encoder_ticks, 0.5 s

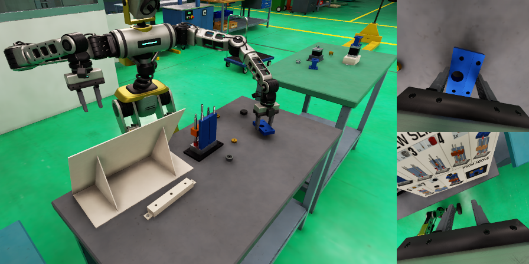R joints 109 81 -91 116 -84 98 -145, 377 -366 293, 14 0 -99, 0 -100 0, 40. L joints 84 37 -116 51 -75 65 -6, 559 351 41, 0 0 -100, 30 95 0, 59. Torso joints 427. Base. Camera 1233 -534 703, -68 49 -55, 59 81 0
3290,2972,1014,3365,1093,3167,394,40,3007,2465,734,2627,1199,2788,1982,59,427,0,0,2048

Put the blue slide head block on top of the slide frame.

3290,2973,1014,3365,1093,3167,394,40,3069,2470,710,2711,1196,2806,2004,48,427,0,0,2048
